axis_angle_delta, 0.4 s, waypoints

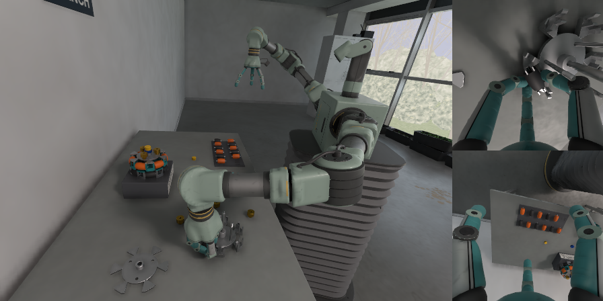R 450 -291 365, 0 -1 -100, 0 100 -1, 142, tips 0 -82 147, 71 41 147, -71 41 147. L 447 545 22, -7 -18 -98, -34 -92 19, 16, tips 0 33 146, 6 -4 145, -6 -5 145. Base. Camera 343 962 513, 15 -90 -41, -98 -20 7

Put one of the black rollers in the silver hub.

right position: 0.0 0.0 0.0; rotation: 0.97 -0.22 0.09 0.1
left position: 0.0 -0.2 0.0; gripper: 0.1; thumb: 0.0 -0.5 -0.1; index: -0.5 0.4 -0.3; middle: 0.6 0.4 -0.3
base: 0.0 0.0 0.0
